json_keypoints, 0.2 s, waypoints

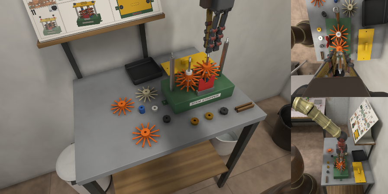R 621 -49 220, 0 0 -100, 100 6 0, 21. Base. Camera 125 263 545, 70 -9 -71, -24 -97 -11
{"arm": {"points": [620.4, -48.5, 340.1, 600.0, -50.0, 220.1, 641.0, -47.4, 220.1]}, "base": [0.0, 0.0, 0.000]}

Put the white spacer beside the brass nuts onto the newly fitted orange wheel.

{"arm": {"points": [620.3, -49.0, 334.6, 604.5, -47.2, 214.6, 636.9, -50.5, 214.7]}, "base": [0.1, 0.0, 0.000]}
